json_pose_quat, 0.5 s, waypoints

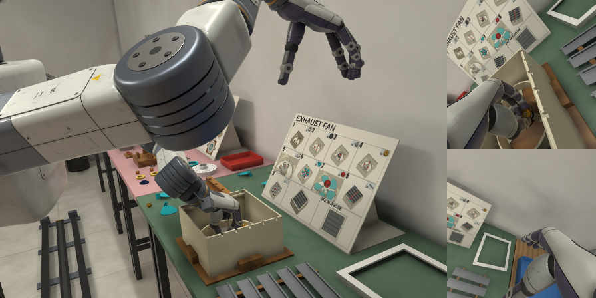R 623 -123 1260, 0 0 -100, 100 0 0, 96, tips 15 -12 123, 21 106 124, 4 106 125, -13 107 122, -28 104 102. L 470 82 864, 2 14 -99, -93 -36 -7, 9, tips 15 -35 124, 23 -62 125, 6 -57 125, -10 -40 64, -21 -39 57. Base. Camera 353 -762 1346, 14 95 -29, 98 -17 -8
{"right": {"position": [0.623, -0.123, 1.260], "rotation": [0.000, -0.707, -0.707, 0.000], "gripper": 0.096, "thumb": [0.015, -0.012, 0.123], "index": [0.021, 0.106, 0.124], "middle": [0.004, 0.106, 0.125], "ring": [-0.013, 0.107, 0.122], "little": [-0.028, 0.104, 0.102]}, "left": {"position": [0.470, 0.082, 0.864], "rotation": [0.064, -0.823, 0.564, 0.035], "gripper": 0.009, "thumb": [0.015, -0.035, 0.124], "index": [0.023, -0.062, 0.125], "middle": [0.006, -0.057, 0.125], "ring": [-0.010, -0.040, 0.064], "little": [-0.021, -0.039, 0.057]}, "base": [0.000, 0.000, 0.000]}

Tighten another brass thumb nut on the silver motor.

{"right": {"position": [0.622, -0.123, 1.260]}, "left": {"rotation": [0.034, -0.578, 0.815, 0.003], "gripper": 0.000, "thumb": [0.017, -0.055, 0.116], "index": [0.022, -0.052, 0.122], "middle": [0.005, -0.048, 0.121], "ring": [-0.010, -0.040, 0.060], "little": [-0.021, -0.040, 0.053]}, "base": [0.000, 0.001, 0.001]}
